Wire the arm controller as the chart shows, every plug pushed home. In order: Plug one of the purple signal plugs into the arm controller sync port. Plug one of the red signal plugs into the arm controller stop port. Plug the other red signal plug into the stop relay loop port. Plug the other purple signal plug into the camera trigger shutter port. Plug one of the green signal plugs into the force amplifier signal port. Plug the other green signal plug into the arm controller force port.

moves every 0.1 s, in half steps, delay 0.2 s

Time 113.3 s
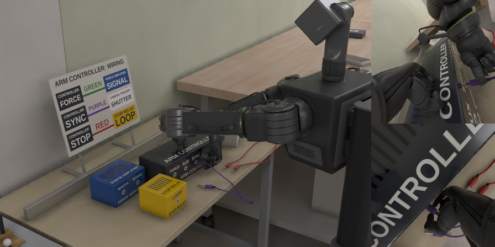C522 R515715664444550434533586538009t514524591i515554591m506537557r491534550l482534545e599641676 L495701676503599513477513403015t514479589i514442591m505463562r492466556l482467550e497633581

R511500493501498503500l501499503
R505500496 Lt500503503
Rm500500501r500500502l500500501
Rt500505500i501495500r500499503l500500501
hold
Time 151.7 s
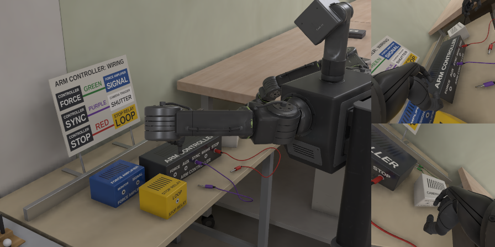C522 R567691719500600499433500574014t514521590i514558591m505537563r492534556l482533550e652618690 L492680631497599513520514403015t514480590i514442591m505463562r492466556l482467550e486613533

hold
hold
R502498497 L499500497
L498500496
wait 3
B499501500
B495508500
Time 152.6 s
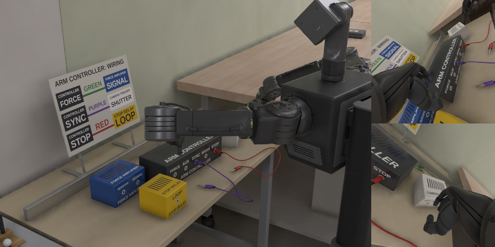C522 R567691718500600499433501574014t514521590i514558591m505537563r492534556l482533550e652618690 L492680631497599513520514403015t514480590i514442591m505463562r492466556l482467550e486613532

L502498497 B489520501
B481533501
R497490486 B475542502
Re496496502 B472547502
B472549502
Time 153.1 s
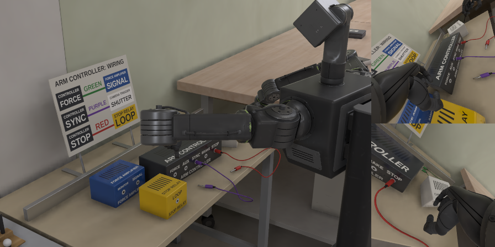C522 R564692708500600499433501574014t514521590i514558591m505537563r492534556l482533550e650618681 L489680620497599513520513403015t514480590i514442591m505463562r492466556l482467550e483613522

B474545502
B478538502
B485527502
B492514501
hold
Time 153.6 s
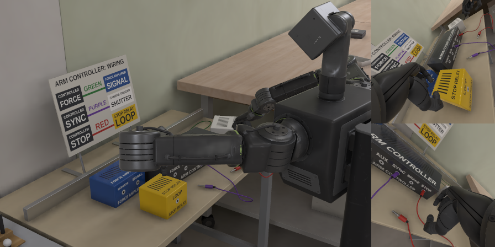C522 R554691679500600500432500573014t514521590i514558591m505537563r492534556l482533550e640618655 L480680591497599514521514403015t514480590i514442591m505463562r492466556l482467550e476613495

hold
hold
R500496496502500501500
hold
hold
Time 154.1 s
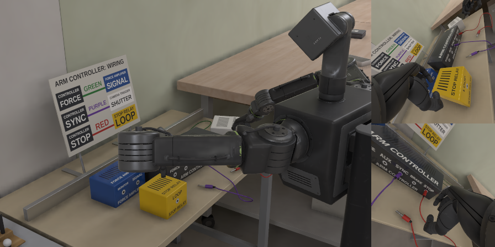C522 R554692679500600499432501573014t514521590i514558591m505537563r492534556l482533550e639618651 L480680590497599513521513403015t514480590i514442591m505463562r492466556l482467550e474613491

hold
hold
R500518500
R499540497
R496568495500498500500
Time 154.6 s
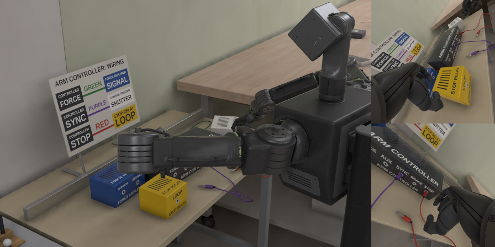C522 R553691678500600500432500573014t514521590i514558591m505537563r492534556l482533550e639618651 L479680589497599513521514403015t514480590i514442591m505463562r492466556l482467550e475613491

R494588494
R495602497
R498606496502498501500e460554497
R499592497
R502572497
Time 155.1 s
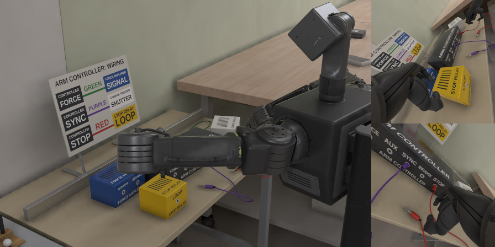C522 R552709678500600499431500573014t514521590i514558591m505537563r492534556l482533550e634625651 L479680589497599513521514403015t514480590i514442591m505463562r492466556l482467550e475613491

R502552497
R502538497
R501530498
R501526498500500500500
R501516498
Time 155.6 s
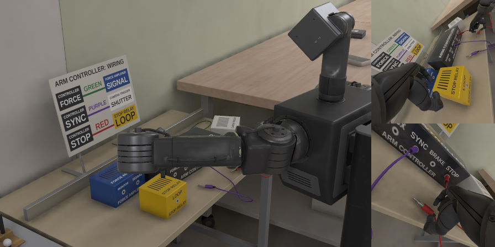C522 R552723677500600500431500572014t514521590i514558591m505537563r492534556l482533550e629634650 L479680589497599513521514403015t514480590i514442591m505463562r492466556l482467550e475613491

hold
Ri500500501
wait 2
R503502499t500505500i500496501
R503500499
Ri500496501
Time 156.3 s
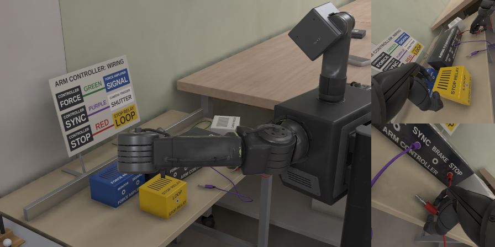C522 R552726677499600500431500572014t514521590i514558591m505537563r492534556l482533550e628636649 L479680589497599513521514403015t514480590i514442591m505463562r492466556l482467550e475613491

R503498499i500496501
Ri500496501
Rt500501501i500496501
Rt501502500i501495500
Rt500501500i500499500
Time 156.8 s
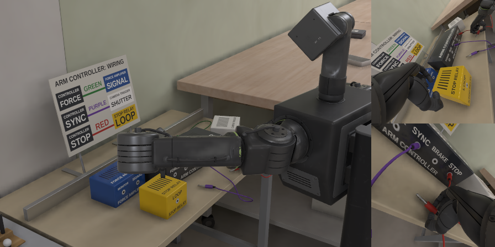C522 R552726678500600500431500572006t514526590i515552592m505537563r492534556l482533550e628636649 L479680589497599513521514403015t514480590i514442591m505463562r492466556l482467550e475613491

Rt501504498i501496498m500500499r500500499l500500499
R501500498t501510495i502491495m500500497r500500497l500500498
Rt502514492i503487492l501500498
Rm500500497l501501498
Rt502514493i503486492m500500497r500500498l501501498
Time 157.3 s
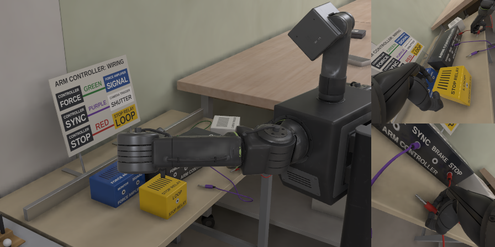C522 R552726677500600500431500572003t514528590i516549591m505537561r492534554l482533549e628636649 L479680589497599513521514403015t514480590i514442591m505463562r492466556l482467550e475613491

Rt502513494r500500498
Rm500500497r500500498l500500498
Rr500500498l500500498
hold
Rm500500498r500500498l500500498
hold
R501496498 L501500498
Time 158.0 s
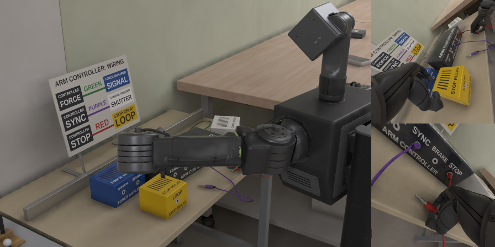C522 R552726677500600500431500572002t515528589i515549591m505537556r492534550l482534545e628636649 L479680589497599513521514403015t514480590i514442591m505463562r492466556l482467550e475613491

R501484498m500500498r500501498l500501499 L500508507500506500500
R501470498 L500520516500514500500
R500462496498502499500 L497536528500522500500
R497456489496504500500 L496548537500530500500
R493452477491510499500e499468506 L495558544500534500500e498498578
R485444463485516498500 L494558545502534501500e501502584
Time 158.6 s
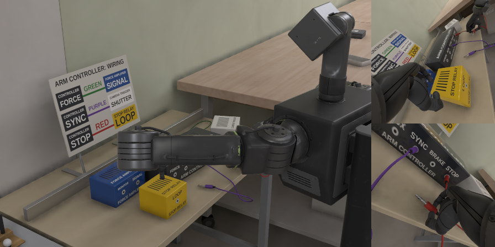C522 R552722677500600500431500572002t515528589i515549591m505537553r492535547l482534543e629634650 L479683592498599513514513402015t514480590i514442591m505463562r492466556l482467550e474613495

R478436447478524498500e492476505 L494552541502530501500e501526564
R473428435473528498500e485466505 L495544532503522502500e504548540
R471426427470530496500 L498536520502516501500e501554517
R470430422470532496500m500501500r500501499l500501500 L501530510502510501500e502548508
R469440419468532495500 L502528504e503538511
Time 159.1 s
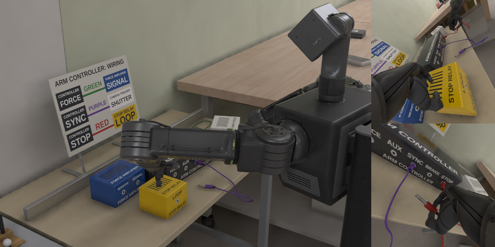C522 R548709669499599487442510581002t515528589i515548591m505537553r492535547l482534543e629627651 L478696602502599513490513401015t514480590i514442591m505463562r492466556l482467550e474617509

R468450418468532495500 L501526503e503532507
R465460414469532498500 L502526501500502500500e503522511
R464472408470532496500 L501526498
R462482403470532496500 L501516498t500499500
R461492402470532496500
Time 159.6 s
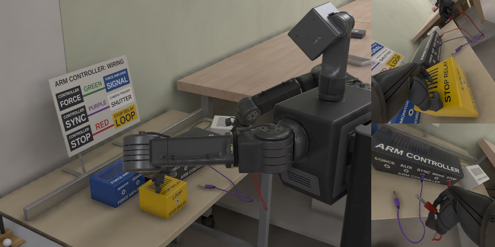C522 R540696650496594465464531588002t515528589i515548591m505538553r492536547l482535543e623621652 L478703603502599513485514402015t514480590i514442591m505463562r492466556l482467550e474625511

R458500403469532498500
R458502403469532498500e444516488
R460506404469532498500e445516486 Lt499501503
R461508405469532498500 L504512500503500499500
R463516406469532498500 Lt498502504
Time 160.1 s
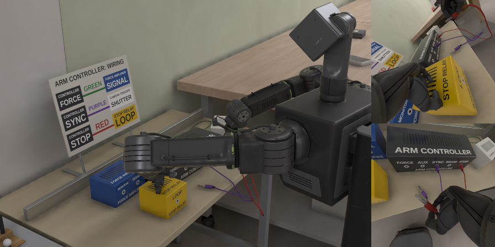C522 R531694627486583447487552584002t515528589i515548591m505538553r492536547l482535543e611624650 L477703603502599513485513402013t515478588i514442591m505463562r492466556l482467550e475625512

R464526408469532498500
R466536412470532496500 Lt499503505
R467546415470532496500
R467556419471532499500 Lt498504505
R469564423471532499500e468560467 Lt498504505
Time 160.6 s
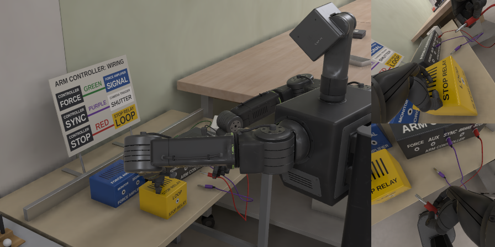C522 R522698606472569434508571570002t515528589i515548591m505538553r492536547l482535543e600632646 L477703603502599514485514402013t514478588i514442591m505463562r492466556l482467550e475625512

R473566428472530500500e471556466 Lt498504505
R476562435473528498500e478556466 Lt498504505
R481550449480522498500 Lt498504505
R487536464487516499500
R494520483
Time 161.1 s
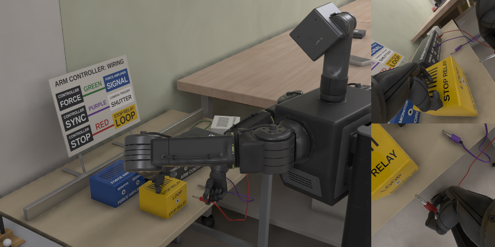C522 R515711588457554428524584549002t515528589i515548591m505538553r492536547l482535543e592645638 L478703603502599514485514402014t514479590i514442591m505463562r492466556l482467550e475625512

R497508493497504501500
hold
Lt498505505
hold
Lt497505504
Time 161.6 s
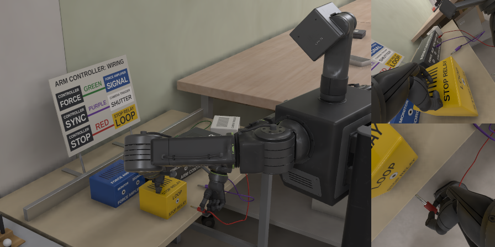C522 R513715583452550428528586542002t515528589i515548591m505538553r492536547l482535543e591649635 L478703603502599514485514402014t514479590i514442591m505463562r492466556l482467550e475624512

Lt497505504
R499502502
R498502503
hold
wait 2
R484502511499498502500 Lt497505504
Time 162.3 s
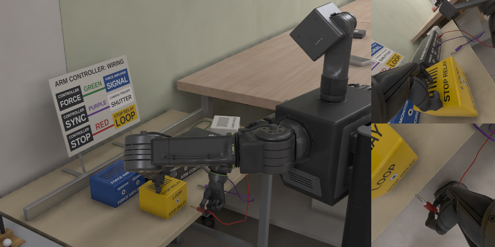C522 R512716584452550428528586542002t515528589i515548591m505538553r492536547l482535543e591649635 L478703603502599513485514402014t514479590i514442591m505463562r492466556l482467550e475624512

R469502521501496503500
R458500531501496503500
R454500533501496503500
R459500529501496503500
R468500523
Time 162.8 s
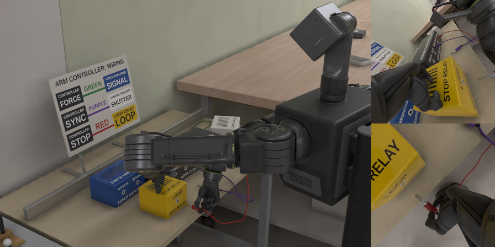C522 R507716588453550427526587543002t515528589i515548591m505538553r492536547l482535543e589650634 L478703603502599513485514402014t514479590i514442591m505463562r492466556l482467550e475624512

R475500518
R480502514
R486502508
hold
hold
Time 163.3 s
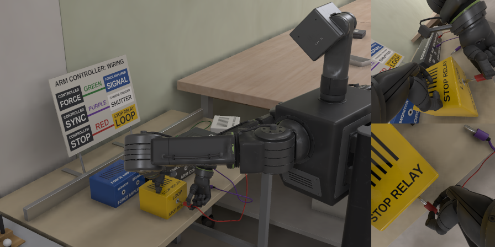C522 R501716592453549427524587543002t515528589i515548591m505538553r492536547l482535543e585650631 L478703603502599513485514402014t514479590i514442591m505463562r492466556l482467550e475624512

hold
R494500506502500501500 Lt497506503
R488500509
R482500510
R481500512
Lt498505503
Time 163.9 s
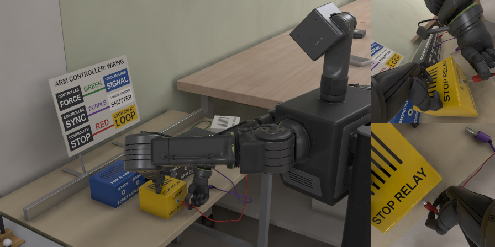C522 R500716593453550427524587544002t514528589i515549591m505538553r492536547l482535543e584650630 L478703603502599513485514402015t514480590i514442591m505463562r492466556l482467550e475624512

R488500509
Lt499504503
Lt499504503
hold
Lt499504502
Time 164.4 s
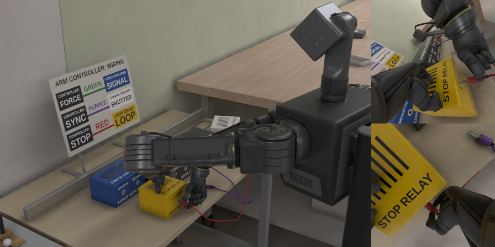C522 R498716594453550427524587544002t513528589i515549591m505538553r492536547l482535543e583650629 L478703603502599514485514402015t513480589i514442591m505463562r492466556l482467550e475625512

Lt499503502
hold
hold
hold
Rt502507497i502492496
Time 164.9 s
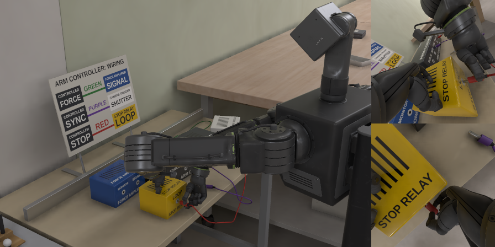C522 R498716594453550427524587544002t513528589i515548591m505538553r492536547l482535543e583650629 L478703603502599514485514402015t513479588i514442591m505463562r492466556l482467550e475625512

Rt500501500i500499500 Lt500502502
Rt500499500i500501500
Rt500499500i499502500
Rt501498499i500502499
Rt501497500i500502499
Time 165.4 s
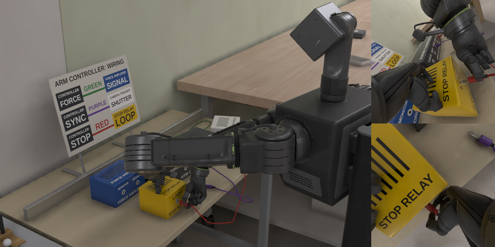C522 R497716594453550427524587544005t513527590i515549592m505538553r492536547l482535543e583650629 L478703603502599513485514402015t514480588i514442591m505463562r492466556l482467550e475625512

Ri500502500
Lt499501502
R504500498499500497500t500501500i499502500m500499504r500498502l500500502
R514498492t501501500m500498506r500499505l500498504e502490508
R524498487498500496500i500502500m500499506r500499504l501497504e509492512 Lt498501501
R527498486498502496500m500500505l501498504
